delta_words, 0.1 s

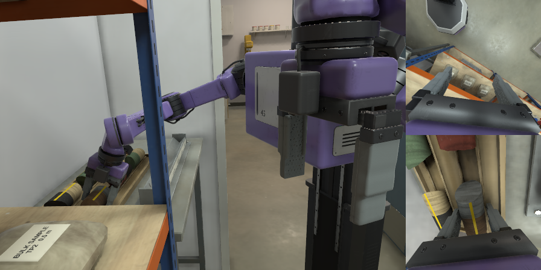R -308 368 718, -41 91 2, 91 41 -7, 58. L 116 133 270, 0 100 0, 33 0 -94, 94. Base. Camera 403, -1 27 96, 100 5 0

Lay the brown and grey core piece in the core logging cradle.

R up 2 tipaway 0 close 1 L right 0 B500500500
